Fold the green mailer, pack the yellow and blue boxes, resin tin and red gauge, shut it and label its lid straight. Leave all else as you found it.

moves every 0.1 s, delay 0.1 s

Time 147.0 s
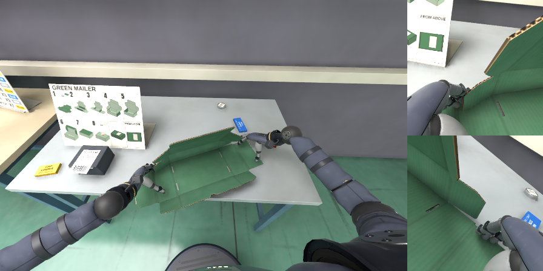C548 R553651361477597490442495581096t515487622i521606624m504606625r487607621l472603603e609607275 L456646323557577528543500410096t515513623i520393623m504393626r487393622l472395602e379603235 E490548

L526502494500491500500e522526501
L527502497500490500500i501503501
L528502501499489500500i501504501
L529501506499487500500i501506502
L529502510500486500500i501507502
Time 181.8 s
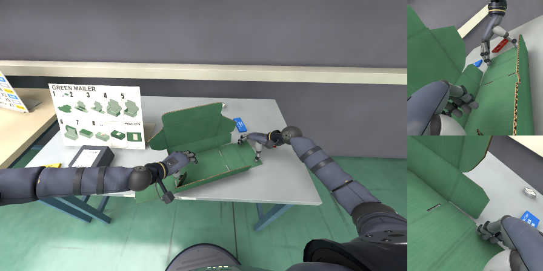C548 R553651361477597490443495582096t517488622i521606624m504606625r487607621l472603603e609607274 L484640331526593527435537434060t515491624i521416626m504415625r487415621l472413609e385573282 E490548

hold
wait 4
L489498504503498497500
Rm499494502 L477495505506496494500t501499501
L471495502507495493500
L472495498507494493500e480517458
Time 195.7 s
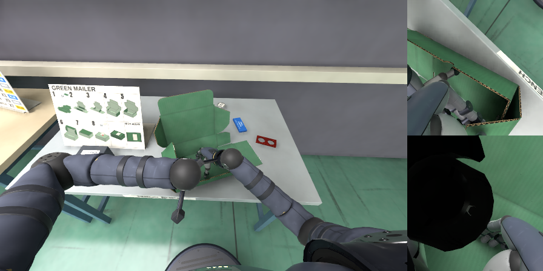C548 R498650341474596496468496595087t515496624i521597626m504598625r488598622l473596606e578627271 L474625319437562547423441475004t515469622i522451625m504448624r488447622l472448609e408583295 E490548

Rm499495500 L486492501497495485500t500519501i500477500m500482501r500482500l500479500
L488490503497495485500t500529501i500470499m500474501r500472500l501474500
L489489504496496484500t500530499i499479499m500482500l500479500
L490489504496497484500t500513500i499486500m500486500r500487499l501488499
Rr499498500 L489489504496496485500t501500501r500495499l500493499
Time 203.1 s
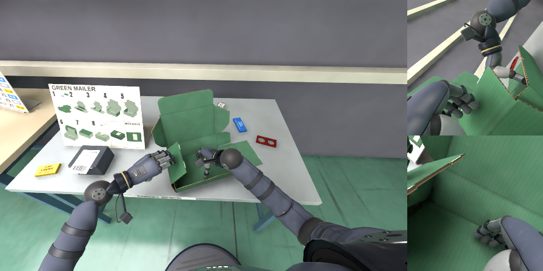C548 R498650341474596496468496595086t515496624i521597626m504597625r488598622l473596606e578627271 L465631329534572561422558475061t515491624i521415625m504416625r488415622l472413609e405625224 E490548

L512509507497500508500
Rm499498501 L506506505
hold
hold
L500504502499500501500
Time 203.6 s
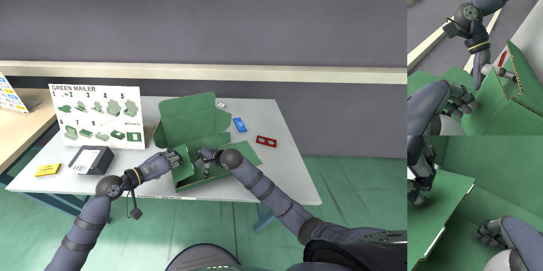C548 R498650342474596496468496595086t515496624i521597626m504598625r487598622l473596606e578627271 L469633330527576559418551473061t515491624i521415625m504416625r488415622l472413609e407626227 E490548

L502505503498500503500
L504507504498500505500
Rr500497500 L504508504497500506500
L502508503497500506500i501501500
L501508503497500506500i501502500
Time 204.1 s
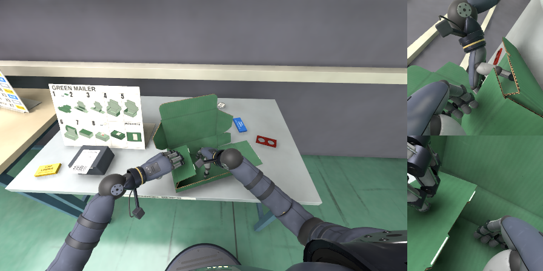C548 R498650342474596496468496595086t515496624i521597626m504598625r487598622l473596606e578627271 L470634330522579557415544472061t515491624i521414625m504416625r488415622l472413609e408627229 E490548

L500510502497500506500
R500502503500500500500t500508501 L500502503500500499500
L500501503500500499500i502504501
Rr500501500 L499502503499500501500i502504501
Rt500499500m500501499
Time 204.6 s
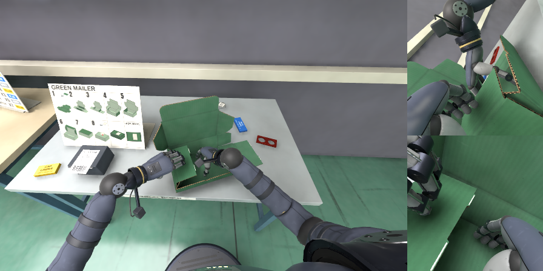C548 R498650341474596496468496595081t515501625i521597626m503596626r487596622l473596606e578627270 L470634330521580557414543472061t515491624i521414625m504416625r488415622l472413609e408627229 E490548

Rt500498500m501501499r500502500 Li501504500
Rt500496500 L500503501
R500504500t500495500m500501500 L501503501499500502500t500494500i500505500m500505500r500505500l500505500
R500507499t500495499m500501500 L504503502498501504500i500505500
R501511499t500494499 L506504503497501506500i500505500m500505500r500505500l500504500
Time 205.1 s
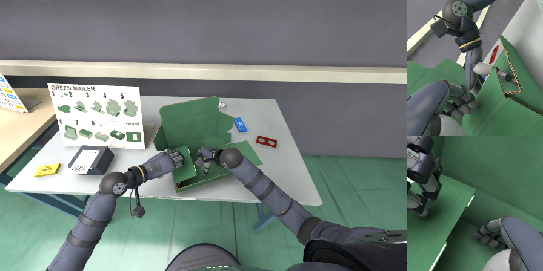C548 R498650342474596496468496595082t515500626i521597626m504597625r487598622l473596606e578627271 L471634330519581556413540472054t515487624i521416625m504419625r488419622l472417609e409627231 E490548

Rt501494498 L504508502496500507500t500497500i500505500m500504500r500503500l500503500
Rt501494499 L502512502496500508500t500499500i501501500m500501500
Rt500493498 L500515502496500509500t500492499i501504500m500502499
L499518502496500509500t501483498i502509500m500504499
Rt500492498 L498521502495500510500t501480496i502513500m500505499
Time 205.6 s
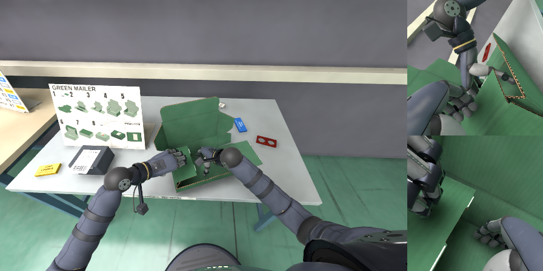C548 R498650343474596495468496595083t515500625i521597626m504597625r487598622l473596606e578627272 L472634331512583554410532471045t515481624i518418624m504423625r488422622l472420609e410627235 E490548

Rt500491499 L497523503494500510500t501487498i503514500m500504500
Rt500491499 Lt500512501i502507501m500497501
Lt500516502i503509501
Rt498495499r500499500 Lt500516502i504510502
Rt498497499 Lt500504500i505511501
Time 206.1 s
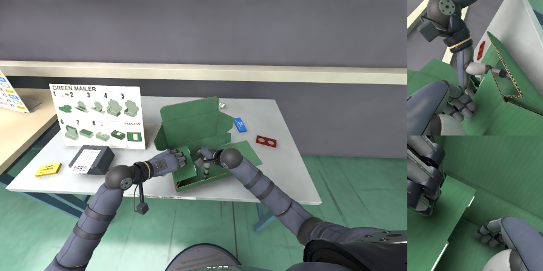C548 R498650343474596496468495595090t516493624i521597626m504598625r487599621l473596606e578627272 L471634331509584554408528471051t515486625i516416624m504423625r488422622l472420609e409627237 E490548

L498520505496499505500t500498500i506513501
Rt498499499 L499510506497499500500i506514501
Rm500499501r500498500 L499500505499500494500t500498500i506515501
Rt497501500 L496497503501500491500i505514500
L490496499503500489500i504512499e494498484
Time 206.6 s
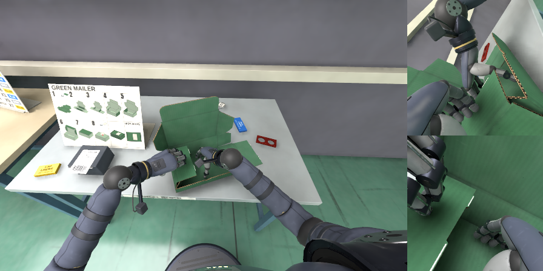C548 R498650342473596497468495595091t517491623i521597626m505596625r488597621l473596606e578627270 L471632331516582554411536472046t515484625i521424626m504423625r488422622l472420609e408626233 E490548

Rt496504501 L485496496504500488500i502507499
R501509499t496505501m499501501r499500501 L482497495503500489500i502503499
Rt496506501 L483499496503500491500i500499499
Rt496507501 L486502497502500493500i500497499
Rt496507501m499501500 L492502499i499496500
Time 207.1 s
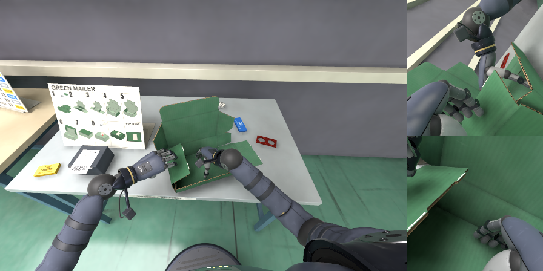C548 R498650342473596497469494595091t516492624i521597626m504597626r487598622l473596606e578627270 L465629328532574559420555475042t515484624i524431625m504423625r488422622l472420609e403624224 E490548

Rt496508501 Li499496500
Rt496509501 Li499496500
Li499496500
Rt495510501 Li500496500
Rt495511502 Li499496501
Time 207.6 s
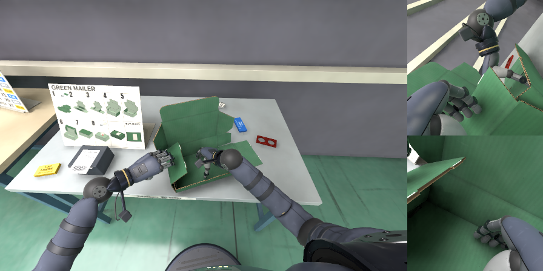C548 R498650342474596497469495595090t516492623i521597626m504598625r487598622l473596606e578627270 L463629328533573559421556475045t515484624i523425625m504423625r488422622l472420609e402624223 E490548

Rr501499500
Rt495512502 L500501502i499498501
R501510501t495513502 L499501502501500498500t500506500i499492500m500494500r500494500l500495500
R501512501 L497502501503500492500t500507500i499490499m500493500r500493500l501496500
Rt495514502 L497503500504499487500i499490499l501496500
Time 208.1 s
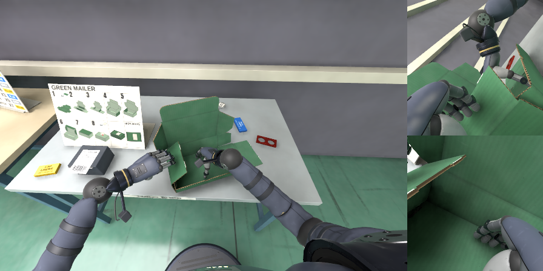C548 R498650342473596496469495595090t515493624i521597626m504598625r488598621l473596606e578627270 L463630328539569562426563476058t515489624i521414625m504417625r488416622l473416609e403624222 E490548

Rt495515501m500500501 L499502502504499485500l500497500
R501513501 L502501504504500485500
Rt495515501m500499501 L506502505504500487500i501500500
L508505505504500489500i500502500
Rt495516502 L507509505503499489500i500504501
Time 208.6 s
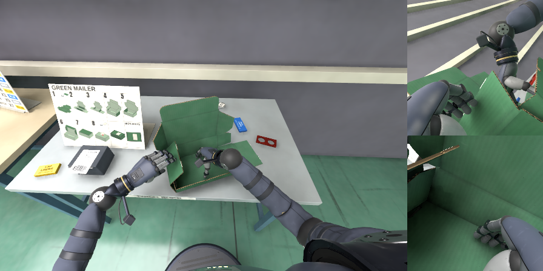C548 R498650342474596496469495595090t515493624i521597626m504598625r488598621l473596606e577627271 L465629329553553566443580482062t515491624i521411625m504416625r488415622l473413609e415629218 E490548

Rt495517502m500499501 L507511504502500493500i500504501
L506509504499500503500i501504501
Rt495517502 L505506504496500511500i501503500
Rt495518502r499498500 L504506504495500513500
L504507503495500512500i500503500
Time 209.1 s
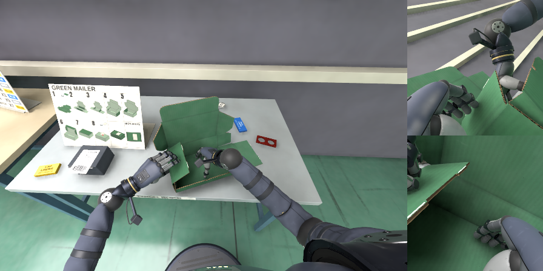C548 R498650342474596496469495595089t515494624i521597626m504598625r488598621l473596606e577627271 L469634330548559565436574479061t515491624i521414626m504416625r488415622l473413609e414629220 E490548

Rm500498501 L503507503496500510500i500504500
R501513501t495519502 L502508503497500508500
Rr500499501 L502509503498500507500i501506500
Rt495519501 L501508503498500505500i501507500e492496504
R501513501 Le494497503
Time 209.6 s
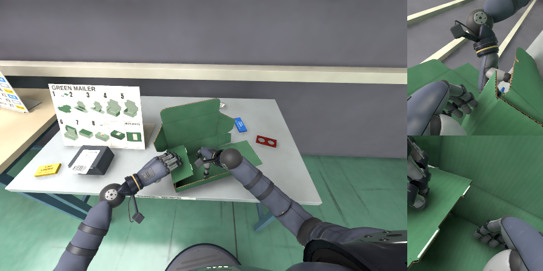C548 R498650342474596496469495595088t515495624i521597626m504598625r487598622l473596606e577627271 L469636330540567563428566476062t515491624i521411625m504416625r488415622l473413609e408627223 E490548

Li501509500
Rt495518501m500497501 Li501510500
Li501511499
R501511501 Li501512499
R501504501m500496500 Li501512499
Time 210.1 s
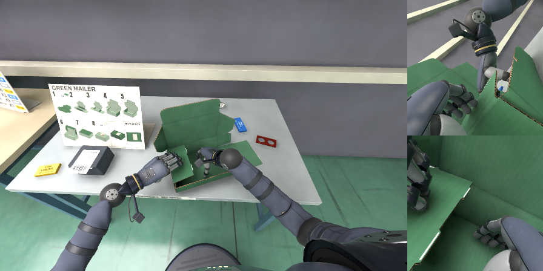C548 R498650341474596496469496595085t514498625i521597626m504599626r488598622l473596606e577627271 L470636330540567563428565476062t515491624i521413625m504416625r488415622l473413609e408626223 E490548

R501495502499499500500 Li501512500
R502481502499500500500r500499500 Li500512500
R503470501497500499500t502496500m500501500r500501499 Li500513500
R506468500492500497500t504487500m500502500
R509471499489500496500t504486499m500502500
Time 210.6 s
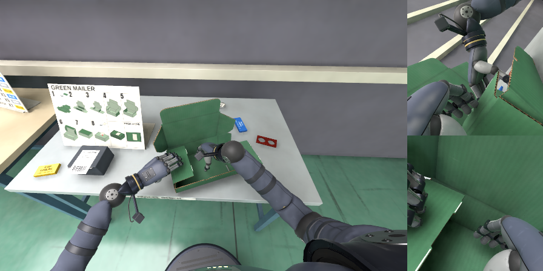C548 R500639341476597489469503595076t513506625i521597626m504596626r487598621l473596606e576625277 L470636330540567562428565476061t515491624i522415625m504416625r488415622l473413609e408626222 E490548

R511477493491500497500t502491499 Li500512500
R513483484495500498500 Li499512500
R515490476t501498500 Li499512500
R514499474502500501500
R512509479506500502500
